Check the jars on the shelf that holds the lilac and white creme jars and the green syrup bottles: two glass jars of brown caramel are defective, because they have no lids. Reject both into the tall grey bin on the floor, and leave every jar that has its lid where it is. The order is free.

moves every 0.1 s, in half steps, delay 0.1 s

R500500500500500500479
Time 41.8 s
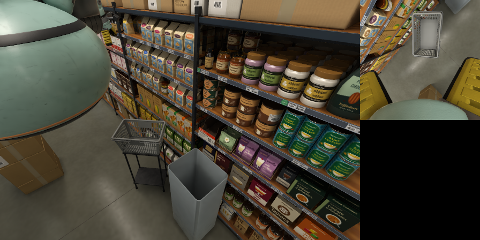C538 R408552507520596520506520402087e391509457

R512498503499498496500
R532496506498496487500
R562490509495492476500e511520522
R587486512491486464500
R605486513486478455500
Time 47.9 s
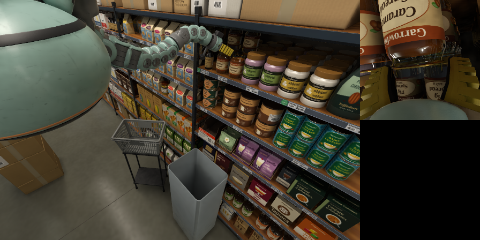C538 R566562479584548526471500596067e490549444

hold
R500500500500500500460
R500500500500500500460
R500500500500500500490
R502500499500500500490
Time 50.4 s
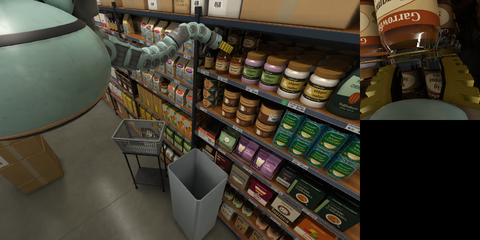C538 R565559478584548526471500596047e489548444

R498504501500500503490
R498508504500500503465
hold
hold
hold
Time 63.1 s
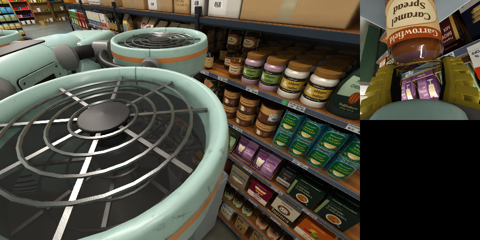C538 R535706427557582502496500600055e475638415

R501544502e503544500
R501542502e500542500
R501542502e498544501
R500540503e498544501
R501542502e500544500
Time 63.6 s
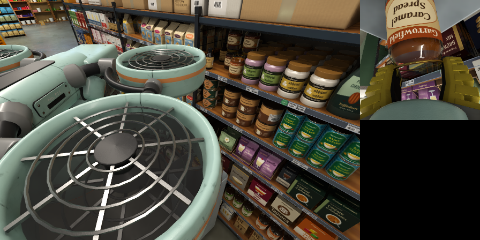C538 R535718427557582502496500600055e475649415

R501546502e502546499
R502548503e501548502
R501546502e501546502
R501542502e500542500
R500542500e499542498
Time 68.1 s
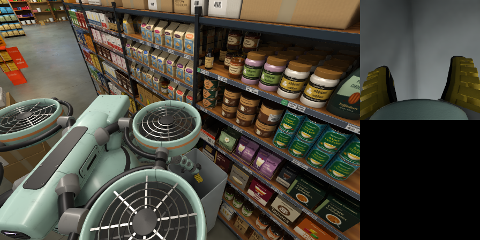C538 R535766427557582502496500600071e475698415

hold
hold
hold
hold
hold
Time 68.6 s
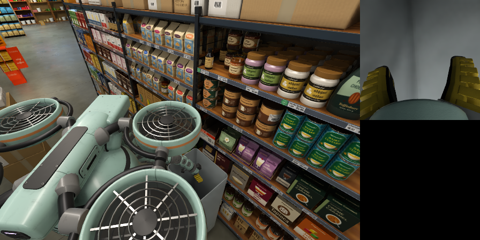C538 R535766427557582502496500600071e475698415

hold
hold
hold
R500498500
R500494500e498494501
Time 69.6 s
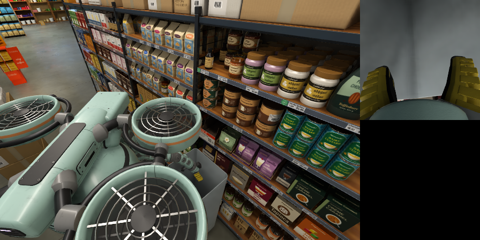C538 R535760428557582502496500600071e474692415

R500452500e494460502
R499462498e497462500
R497462500e500460500
R500454503e498454501
R500450500e498452501
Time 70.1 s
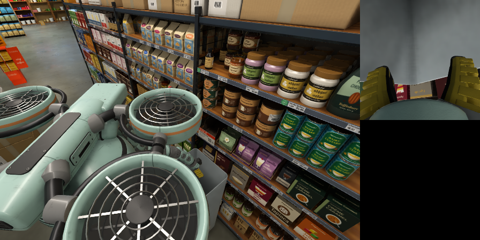C538 R535748427557582502496500600071e473682415

R498454501e500452500
R500452500e500452500
R500456500e502454499
R499460498e500460500
R500460500e500460500
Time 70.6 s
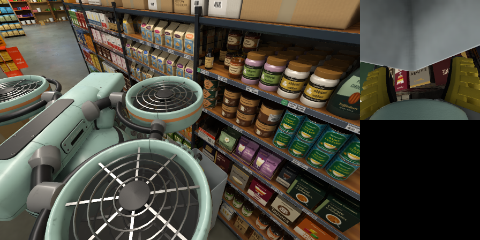C538 R535737428557582502496500600071e473670415

R500460500e500460500
R500462500e502460499
R498466501e500464500
R500466500e500466500
R501466502e500466500
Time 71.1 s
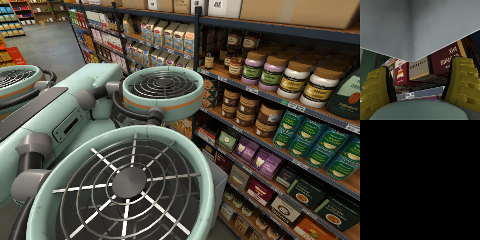C538 R535727428557582503496500600071e473661415

R502466499e500466500
R500460500e500460500
R500454500e500454500
R500454500e500452500
R500450500e498452501
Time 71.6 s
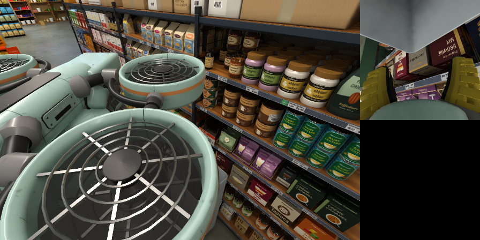C538 R535717428557582502496500600071e473651415

R500448500e500450500
R498458501e500456500
R502466499e502464499
R502464499e500464500
R502454499e500456500
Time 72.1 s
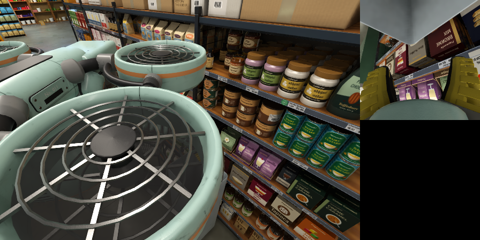C538 R535707427557582502496500600071e473640415

R498452501e500450500
R500452500e500450500
R500450500e500450500
R500450500e500450500
R500452500e502450499
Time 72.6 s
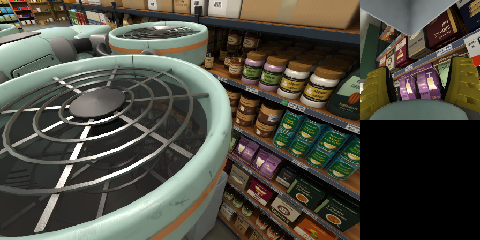C538 R535694428557582502496500600071e473628415

R499460498e502456499
R500466500e508456497
R500472503e509464498
R502480499e504476499
Re500490500
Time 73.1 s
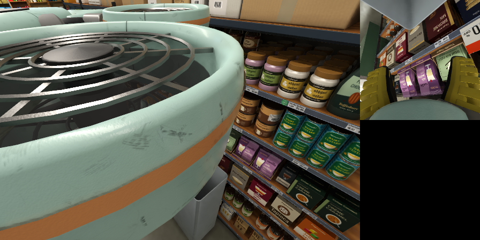C538 R535687428557582503496500600071e474618415

hold
hold
hold
hold
R502478506500500497495
R504454512499500496500
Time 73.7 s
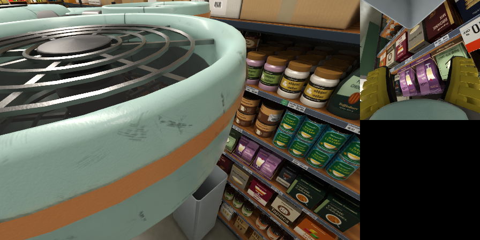C538 R535686427557582502496500600071e474618415

R508424521501500492500
R509404526500500490505
R512390529500500487500
R513384530499502488500
R511384532499502488500
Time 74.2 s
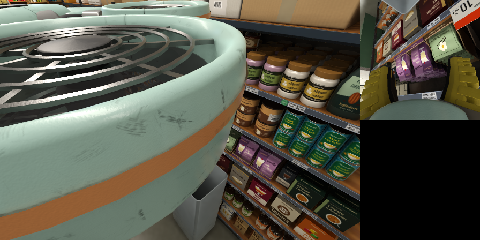C538 R538664433564577504495499600068e465611426

R512382533499502488500
R512386533500500487500e492460536
R512384536500500487500e496468531
R513382538500500487500e502468529
R514380539500500487500e508460531
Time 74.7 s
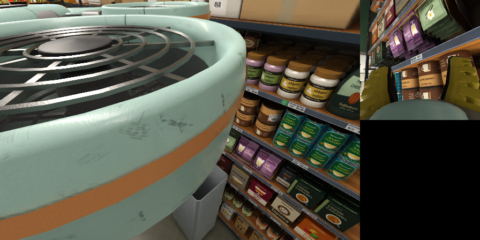C538 R541635441572570503496500600068e463600435

R514384535500500487500e513456530
R514382535500500487500e516452531
R514382535500500487500
R514382535502500489500
R514382535500500487500
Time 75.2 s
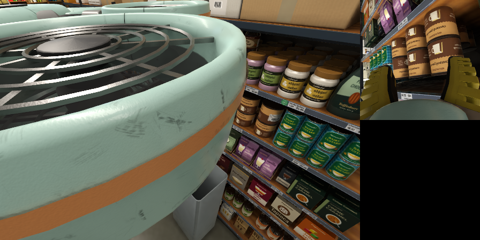C538 R545606449579562503496500600068e467588442

R512382536500500487500
R514382535500500487500
R512384533502500489500
R513388530502500489500
R512396529500500487500
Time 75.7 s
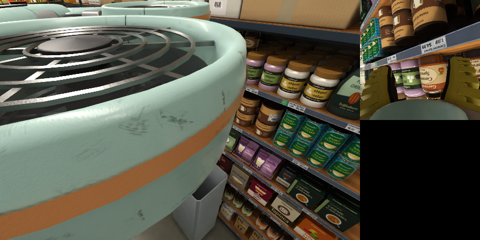C538 R548577457585553503496500600068e473572448

R508422521
R505446514501500494500
R504472505
hold
hold
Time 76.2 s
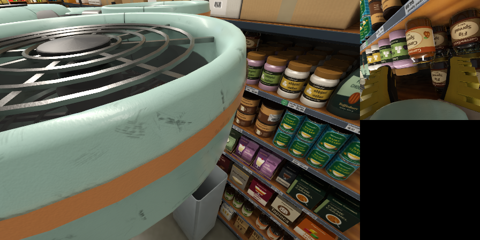C538 R550562461587549503497500600068e476564449

hold
hold
R520500503
R542500506499502498500
R566502505
R578502507499502498500
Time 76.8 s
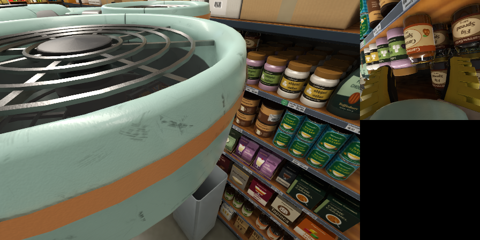C538 R557563462587548501498501600068e483562447

R584502505
R580500503502500499500
R570500500
R556498501
R542500503
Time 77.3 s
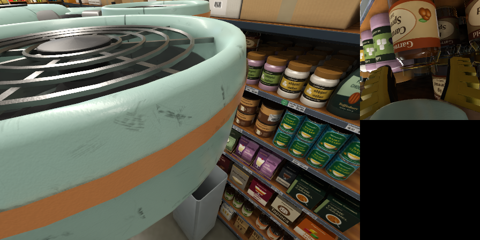C538 R576563463588548500500501600068e498552440

R534500502
R520500500500500500500
hold
hold
hold
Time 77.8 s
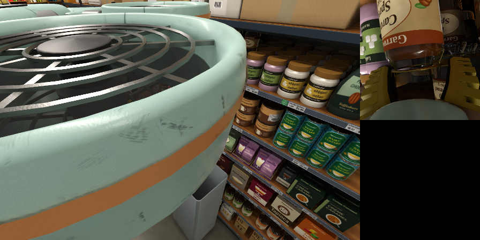C538 R580563463588548501499500600068e501546440

R500500500500500500490
hold
hold
hold
R500498500500500500477
hold
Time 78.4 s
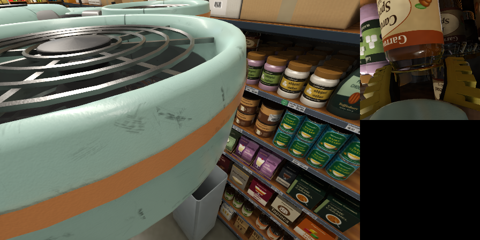C538 R580563463588548500499500600056e501546440

hold
hold
hold
R500492500
R497484500
R495478496
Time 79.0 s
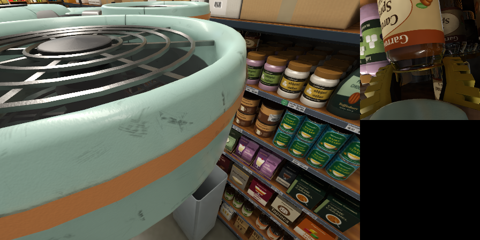C538 R580563463587549500499500600054e501546440

R494478495
R495486494
hold
hold
hold
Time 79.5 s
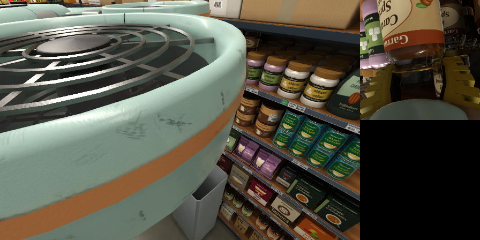C538 R579560462588548500499500600054e500545439

hold
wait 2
R501494502
hold
R501494502
hold
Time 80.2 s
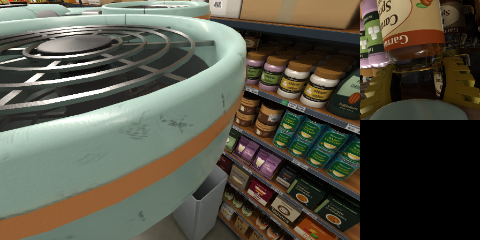C538 R579560462588548501499500600054e500545439

hold
hold
Re500504503
Re498510511
hold
Re499510508
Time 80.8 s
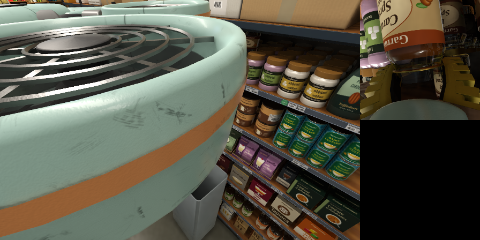C538 R579560462587549501499501600054e500546441

R496492498
R483496490
R473498480e487546502
R461498472
R455500466
